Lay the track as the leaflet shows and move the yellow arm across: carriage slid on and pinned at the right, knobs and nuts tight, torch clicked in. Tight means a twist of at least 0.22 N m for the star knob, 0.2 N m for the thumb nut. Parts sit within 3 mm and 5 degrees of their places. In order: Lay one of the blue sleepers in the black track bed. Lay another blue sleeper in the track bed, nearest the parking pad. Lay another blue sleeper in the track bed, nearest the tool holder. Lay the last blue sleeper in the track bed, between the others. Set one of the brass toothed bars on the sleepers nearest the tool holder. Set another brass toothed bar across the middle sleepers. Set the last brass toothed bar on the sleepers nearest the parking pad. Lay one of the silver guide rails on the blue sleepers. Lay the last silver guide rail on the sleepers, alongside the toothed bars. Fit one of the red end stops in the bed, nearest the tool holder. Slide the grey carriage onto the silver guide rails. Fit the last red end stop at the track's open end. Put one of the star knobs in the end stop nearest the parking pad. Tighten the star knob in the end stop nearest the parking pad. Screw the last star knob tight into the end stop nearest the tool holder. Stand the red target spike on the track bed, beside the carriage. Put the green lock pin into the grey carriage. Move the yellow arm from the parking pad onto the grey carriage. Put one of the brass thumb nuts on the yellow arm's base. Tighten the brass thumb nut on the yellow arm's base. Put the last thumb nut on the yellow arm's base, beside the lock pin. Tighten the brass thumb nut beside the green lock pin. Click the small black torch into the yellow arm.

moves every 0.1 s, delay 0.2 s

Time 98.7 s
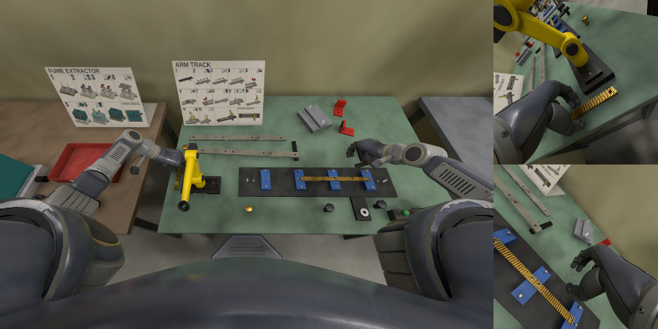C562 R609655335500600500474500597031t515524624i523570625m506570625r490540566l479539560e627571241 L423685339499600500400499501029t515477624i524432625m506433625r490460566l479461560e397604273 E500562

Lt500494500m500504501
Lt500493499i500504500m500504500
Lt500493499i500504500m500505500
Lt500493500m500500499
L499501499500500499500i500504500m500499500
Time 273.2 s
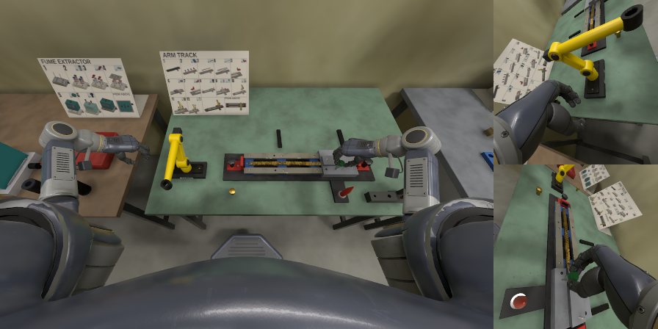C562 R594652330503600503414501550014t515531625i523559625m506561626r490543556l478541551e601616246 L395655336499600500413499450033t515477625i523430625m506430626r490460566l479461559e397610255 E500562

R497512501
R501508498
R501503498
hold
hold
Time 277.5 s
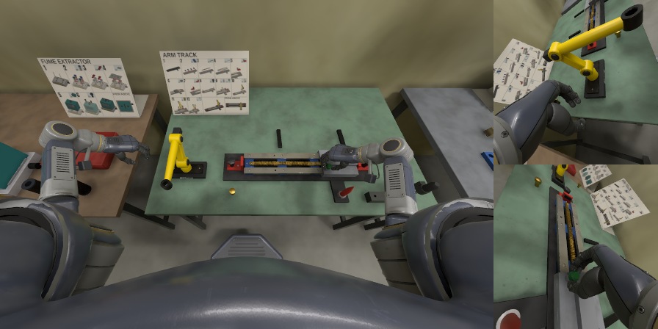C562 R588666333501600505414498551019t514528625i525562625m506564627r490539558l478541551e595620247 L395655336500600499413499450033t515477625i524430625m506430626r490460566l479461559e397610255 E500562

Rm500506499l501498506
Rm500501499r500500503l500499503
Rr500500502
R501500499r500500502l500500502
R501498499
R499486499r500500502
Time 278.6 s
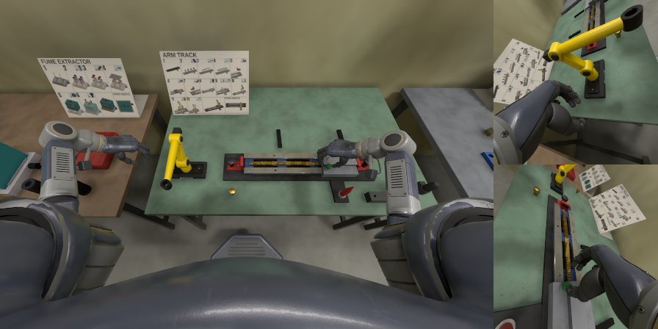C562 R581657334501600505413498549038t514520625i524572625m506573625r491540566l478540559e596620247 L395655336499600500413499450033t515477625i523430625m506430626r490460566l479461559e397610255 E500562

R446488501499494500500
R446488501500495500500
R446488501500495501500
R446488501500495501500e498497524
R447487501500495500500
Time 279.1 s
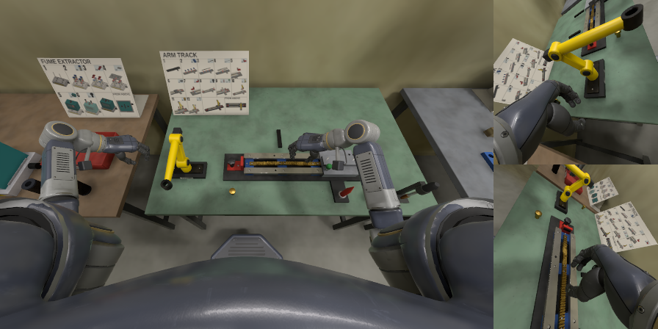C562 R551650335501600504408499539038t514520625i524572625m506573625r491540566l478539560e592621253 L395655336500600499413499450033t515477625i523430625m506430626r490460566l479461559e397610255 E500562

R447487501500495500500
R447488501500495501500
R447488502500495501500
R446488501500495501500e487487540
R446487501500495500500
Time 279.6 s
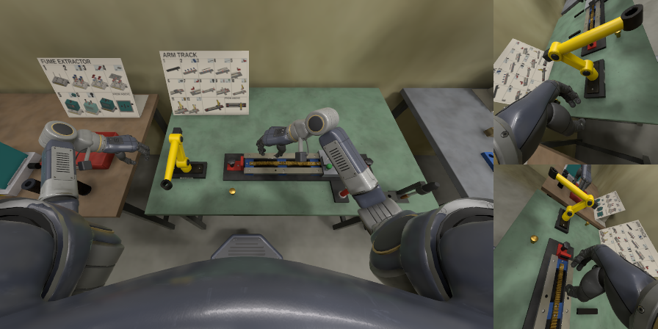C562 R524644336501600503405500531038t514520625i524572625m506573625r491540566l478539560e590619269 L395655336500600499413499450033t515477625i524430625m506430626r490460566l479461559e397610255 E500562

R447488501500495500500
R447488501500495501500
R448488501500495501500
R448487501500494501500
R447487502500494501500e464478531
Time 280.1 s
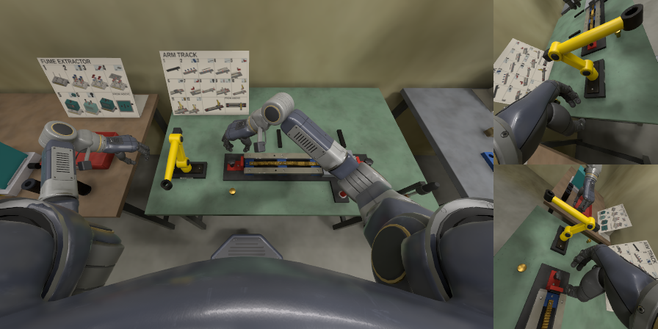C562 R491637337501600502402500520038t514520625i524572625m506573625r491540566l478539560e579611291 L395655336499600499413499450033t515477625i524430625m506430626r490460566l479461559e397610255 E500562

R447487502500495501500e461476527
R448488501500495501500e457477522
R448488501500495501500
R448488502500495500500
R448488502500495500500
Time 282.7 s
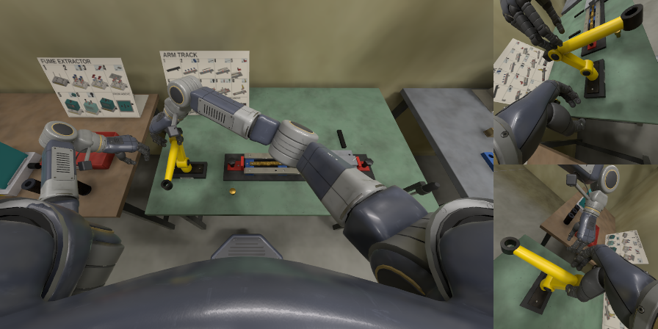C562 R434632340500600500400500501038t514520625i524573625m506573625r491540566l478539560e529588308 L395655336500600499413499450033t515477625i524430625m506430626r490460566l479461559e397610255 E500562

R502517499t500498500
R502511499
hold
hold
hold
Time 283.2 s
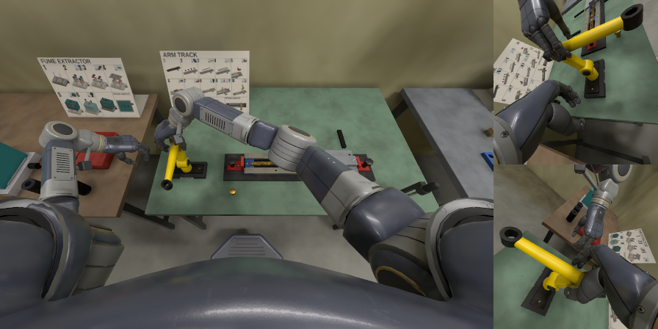C562 R434640340500600500400500500049t515514625i524578625m506579625r491540566l478539560e529591306 L395655336500600499413499450033t515477625i524430625m506430626r490460566l479461559e397610255 E500562

Rt500506500i500495500m500495500
hold
Rt500506500i500495500m500495500
Rt500505500i500495500m500495500
Rt500504500i500495500m500495500
Rt500504500i500495500m500495500
Rt500505500i500495500m500495500
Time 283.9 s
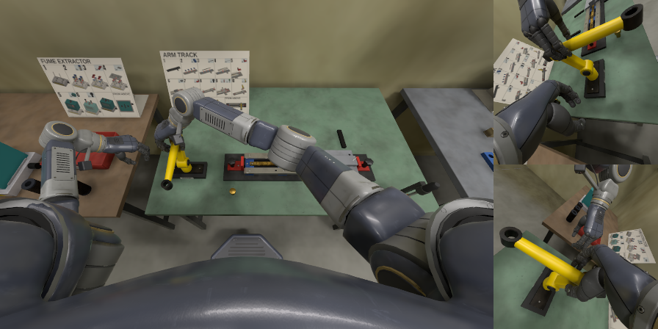C562 R434640340500600500400500501038t515520625i524573625m506574625r491540566l478539560e529591307 L395655336500600499413499450033t515477625i523430625m506430626r490460566l479461559e397610255 E500562

Rt500505500i500495500m500495500
Rt500505500i500500499m500495500
Rt500505500i500501500m501500500
Rt500505499i500496500m500498499
Rt501513496i499492499m500494497r499500498l501501498
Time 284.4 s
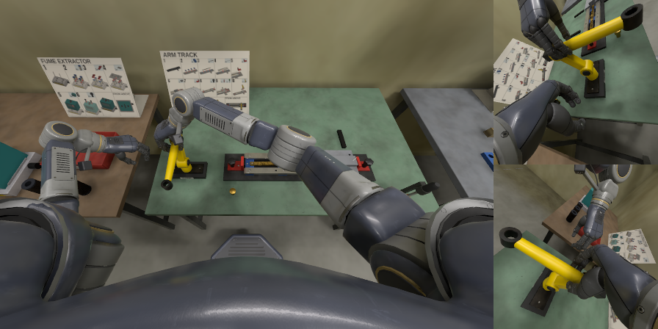C562 R434640340500600500400500500026t515527625i524567626m506567626r491540566l478539560e529591307 L395655336500600499413499450033t515477625i523430625m506430626r490460566l479461559e398610255 E500562

Rt501519493i499488497m499488495r500500497
Rt501520493i498488496l501501497
Rt501520493i498488496m500488496r500500497
Rr500500497l500500498
R502495499t502521493l500500498
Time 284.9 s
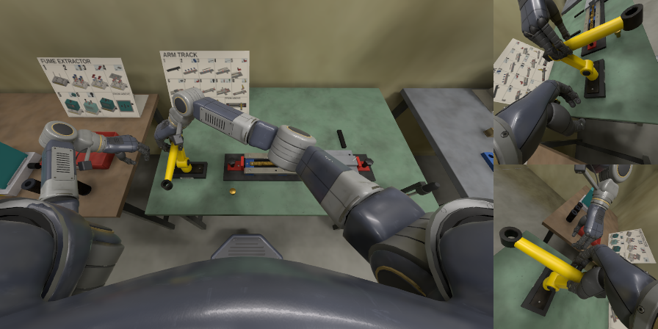C562 R434640340500600500400500500022t515529624i524566625m506566625r490541563l479540557e529591306 L395655336500600499413499450033t515477625i523430625m506430626r490460566l479461559e398610255 E500562

R502490499m499489496r500500497l500500498
R501483499
R500475499r500501497l500501498
R501477498
R502485497
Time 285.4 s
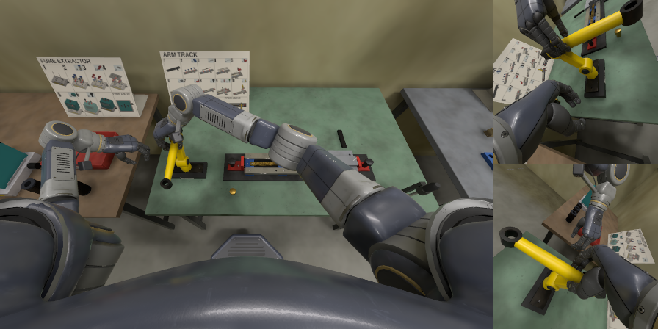C563 R435637340500600500400500500022t515529624i523566625m506566625r490540559l479540554e530590306 L395655335500600499413499450033t515477625i523430625m506430626r490460566l479461559e398610254 E500562

R501492498r499501498l500501498
hold
hold
hold
hold
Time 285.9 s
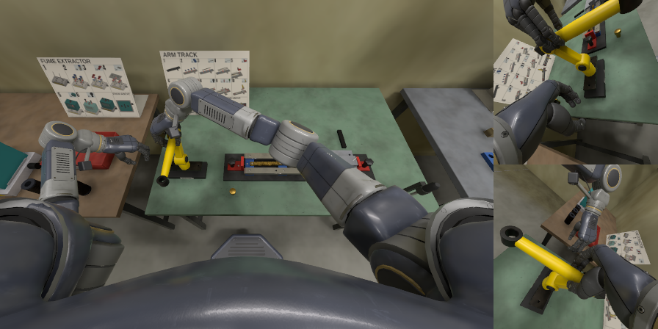C563 R435633340500600500400500501022t515529624i523566625m506566625r490542556l478542552e530588308 L395655335500600499413499450033t515477625i524430625m506430626r490460566l479461559e398610254 E500562

R501495497
hold
hold
hold
R516491499
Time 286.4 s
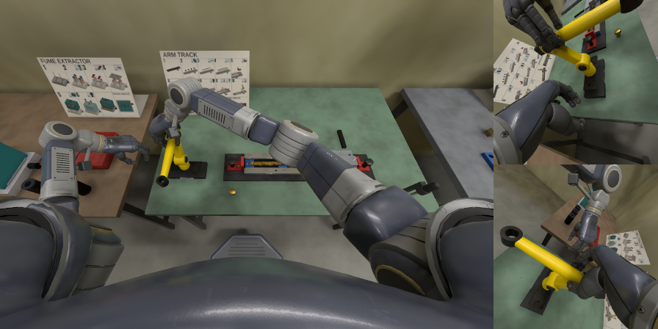C562 R434633340500600500400500500022t515529624i523566625m506566625r490542556l478542551e530588308 L395655335500600499413499450033t515477625i523430625m506430626r490460566l479461559e398610254 E500562

R532486500
R545483501e539507507
R551481500e542507505
R553479501500499500500e541506502
R553479501e539506499
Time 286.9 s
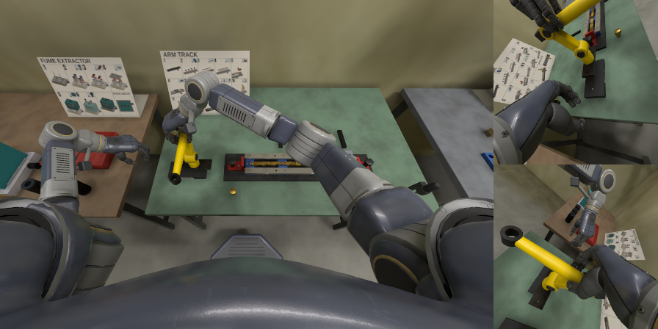C563 R449628340500600500400500501023t516529624i523566625m506566625r490542556l478542551e541591310 L395655335500600499413499450033t515477625i524430625m506430626r490460566l479461559e398610254 E500562

R553479500e538504497
R553481500e537503495
R554482501e536503493
R555484500e535503491
R555486500e533503489
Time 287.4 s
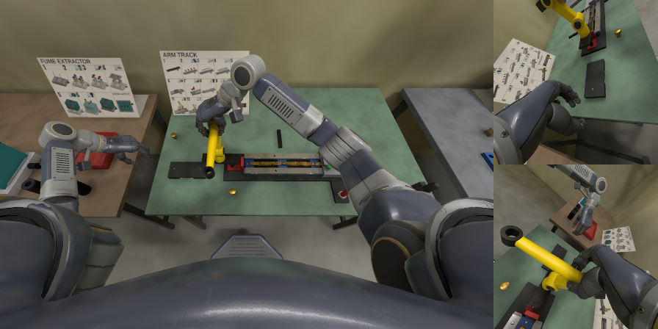C563 R477619342500600501400500500022t515529624i523566625m506566625r490542556l478542551e564596308 L395655335500600499413499450033t515477625i523430625m506430626r490460566l479461559e397610254 E500562

R556488501e532503487
R556490500e530503486
R555491500e529502484
R555493500e527502483
R556495500499499500500e525502483
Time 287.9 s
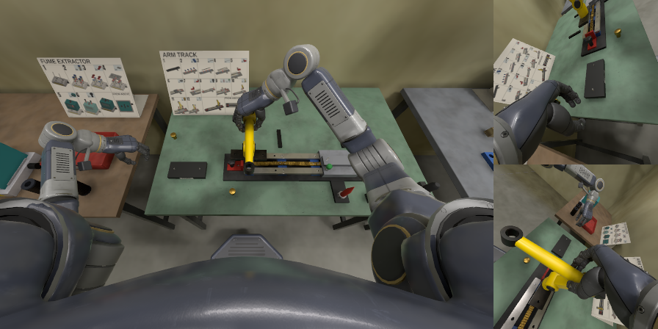C563 R504614342500600501400500500022t515529624i523566625m506566625r490542556l478542551e582598301 L395655335500600499413499450033t515477625i523430625m506430626r490460566l479461559e397610254 E500562

R556497500e524501483
R556497500e522499483
R556497500e520498483
R556497499e519496485
R555497499e523490485
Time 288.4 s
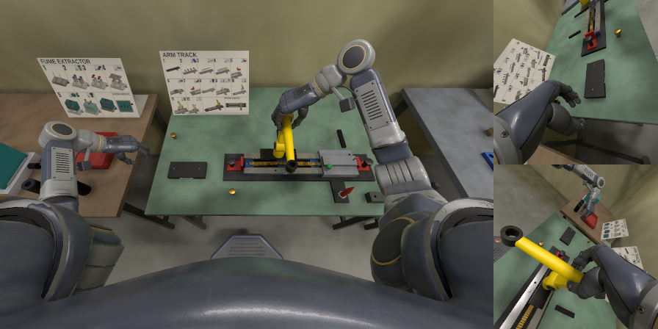C563 R534613343499600500400499499023t516529624i523566625m506566625r490542556l478542551e595600290 L395655335500600499413499450033t515477625i523430625m506430626r490460566l479461559e397610254 E500562

R554497500e527482486
R555497500e528477486
R555497500e526475486
R555496500e522475488
R554496500t501521493i499489497r500501500e518474491
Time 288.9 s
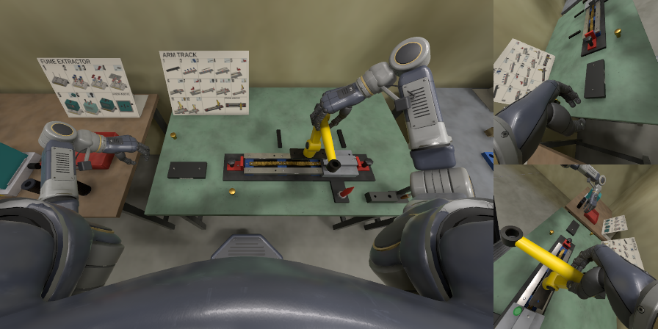C563 R568613344499600500400499499022t516529624i523566625m506566625r490542556l478542551e608594281 L395655335500600499413499450033t515477625i523430625m506430626r490460566l479461559e397610255 E500562

R554497499e515474494
R553498499e510479498
R544501499e505486502
R532505499e502491504
R516509499e499498504
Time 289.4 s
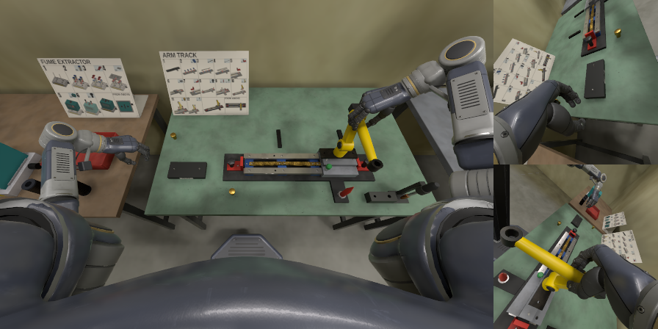C562 R595614344499600500400499499022t515529624i523566625m506566625r490543556l478542551e617582275 L394655335499600499413499450033t515477625i524430625m506430626r490460566l479461559e396610255 E500562

R504511499e498503503
R498506499e498502502
Re499500502
R498496498
hold
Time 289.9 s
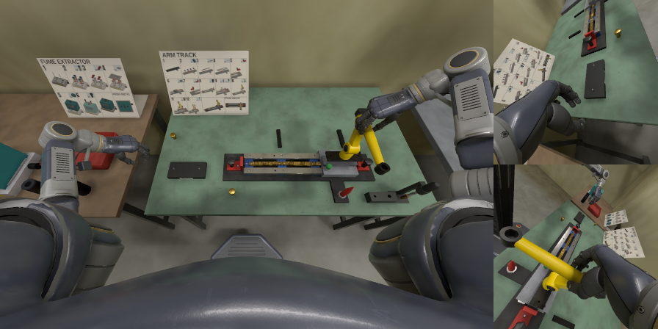C563 R604620344499600499400499499023t515529624i523566625m506566625r490543556l478542551e618582275 L394655335499600499413499450033t515477625i524430625m506430626r490460566l479461559e396610254 E500562

hold
hold
R498496499
R497496499
hold
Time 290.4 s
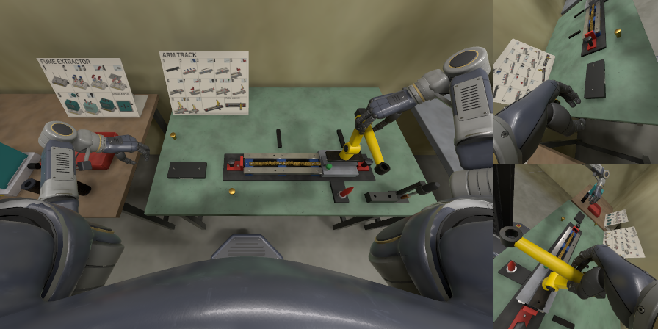C562 R604620344500600500400500499023t515529624i523566625m506566625r490543556l478542551e618582275 L394654335499600499413499450033t515477625i523430625m506430626r490460566l479461559e396610255 E500562

hold
hold
Rr500498501
hold
Rr500498501
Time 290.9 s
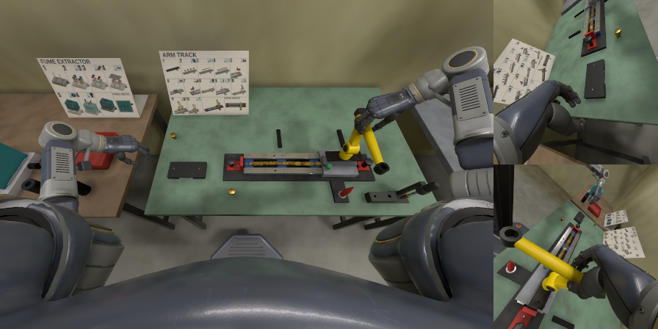C562 R604620344500600500400500499023t515529624i523566625m506566625r490543556l478542551e617582275 L394654335499600499413499450033t515477625i524430625m506430626r490460566l479461559e396610255 E500562

Rr500498501
Rr500498501
Rr500498501
hold
hold
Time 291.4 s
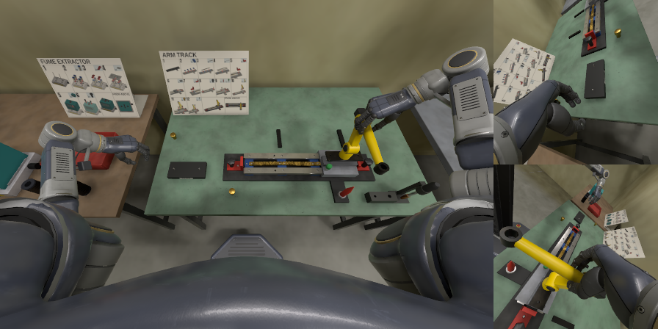C562 R604620344500600500400500499023t515529624i523566625m506566625r490539558l478542551e617582275 L394654335499600499413499450033t515477625i523430625m506430626r490460566l479461559e396610255 E500562

hold
R499497498
R498499497
R498500497500501500500
R499500498
R499500498
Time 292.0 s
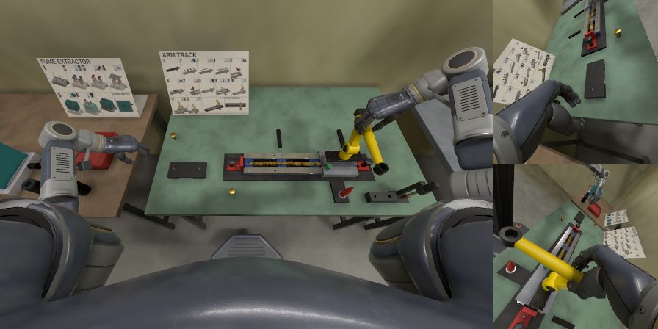C562 R604620344500600500400500499023t515529624i523566625m506566625r490538558l478542551e617582275 L394654335499600499413499450033t515477625i524430625m506430626r490460566l479461559e396610255 E500562

R499501498501500500500
hold
R499499498
hold
hold
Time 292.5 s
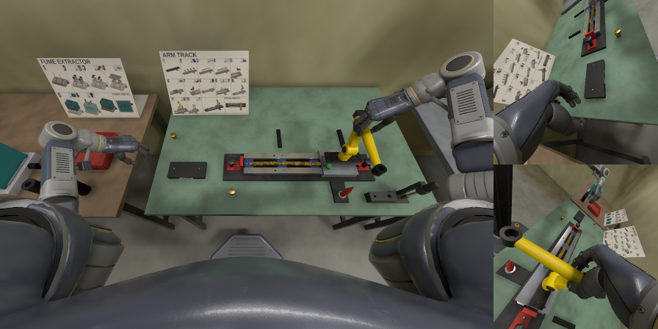C562 R604622344499600500400499500022t515529624i523566625m506566625r490538558l478542551e617583274 L395655335499600500413499450033t515477625i523430625m506430626r490460566l479461559e396610255 E500562

hold
R499494498
R499489498
R499489498
hold
hold
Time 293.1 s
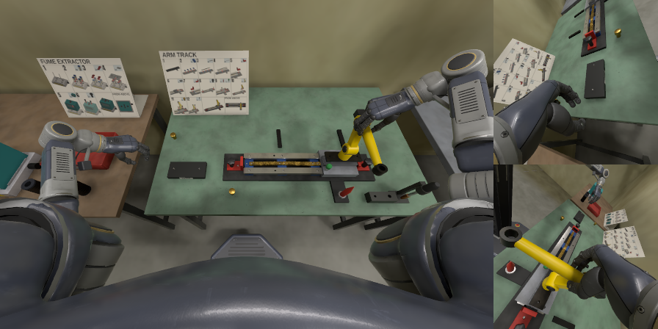C563 R603620344500600500400500500022t515529624i523566625m506566625r490538558l478542551e617583274 L394655335499600499413499450033t515477625i523430625m506430626r490460566l479461559e396610255 E500562

R499495498
hold
hold
hold
R499498499
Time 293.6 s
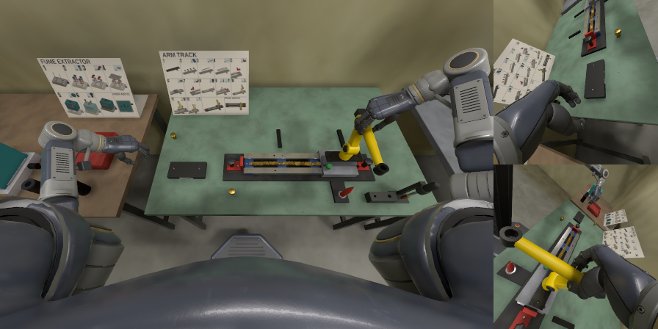C562 R603620344500600500400500500022t515529624i523566625m506566625r490538558l478542551e618583274 L394654335499600499413499450033t515477625i523430625m506430626r490460566l479461559e396610255 E500562

R499499499
R499499499
hold
hold
hold
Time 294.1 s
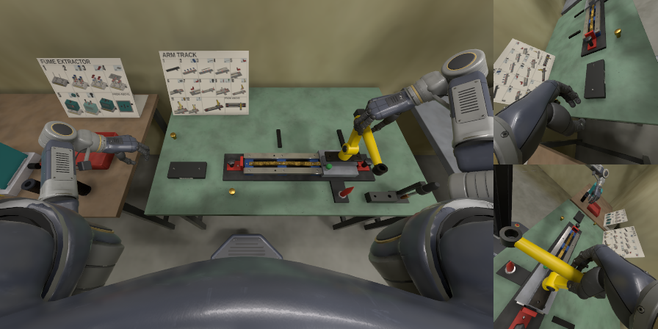C562 R603621344499600500400499500022t515529624i523566625m506566625r490538558l478542551e617583274 L394654335499600499413499450033t515477625i523430625m506430626r490460566l479461559e396610255 E500562

hold
R499498499501500499500
R499500499501501499500
R499500498
R499500498
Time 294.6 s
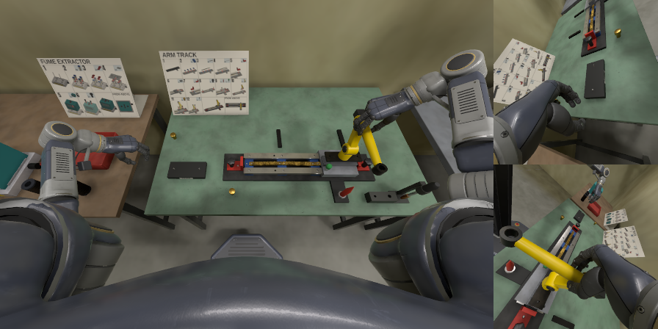C562 R603621344500600501400500500022t515529624i523566625m506566625r490538558l478542551e617583274 L394654335499600499413499450033t515477625i524430625m506430626r490460566l479461559e396610255 E500562

hold
R499497499
hold
hold
R499496498
hold
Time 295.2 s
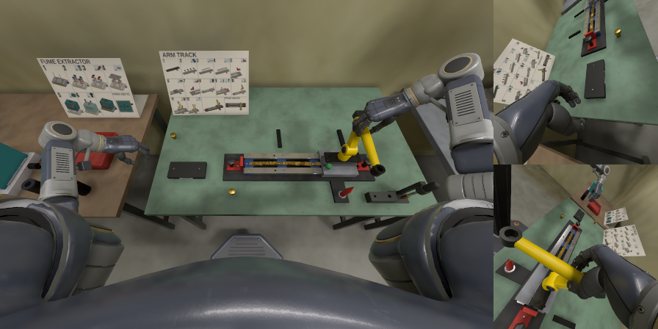C562 R603623344500600501400500501022t515529624i523566625m506566625r490538558l478542551e617584274 L394654335499600499413499450033t515477625i524430625m506430626r490460566l479461559e396610255 E500562

hold
R499501498
R499505498
R499506498e499501500
R499505498
R499502498
R499498499501500500500
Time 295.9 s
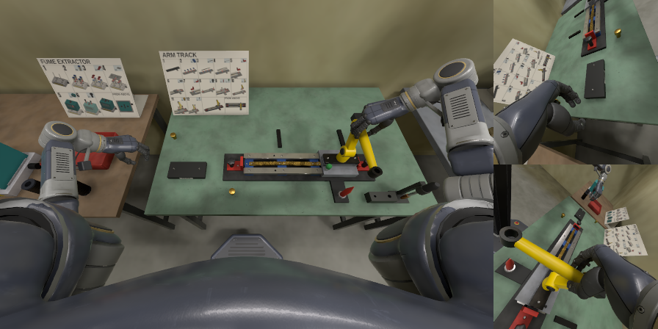C562 R603626344500600501400500501022t515529624i523566625m506566625r490538558l478542551e617585273 L394655335499600499413499450033t515477625i523430625m506430626r490460566l479461559e396610255 E500562

hold
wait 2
R499500498t501511497i499494499m500494498
Rt499500500i500500501m500499500
Rt500498500i500502500m500502500
R500499499t500498500i500503500m500503500
